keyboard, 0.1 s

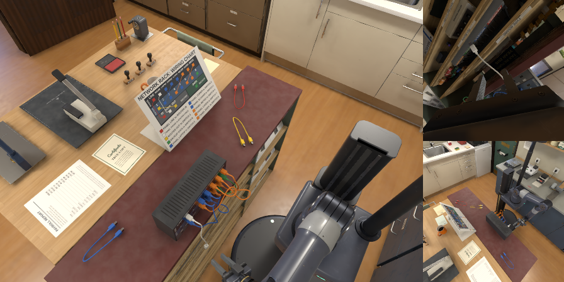R 34 1176 269, -65 34 68, -75 -39 -53, 39. Base. Camera 2005, 0 82 58, 100 0 0

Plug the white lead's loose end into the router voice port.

> f4
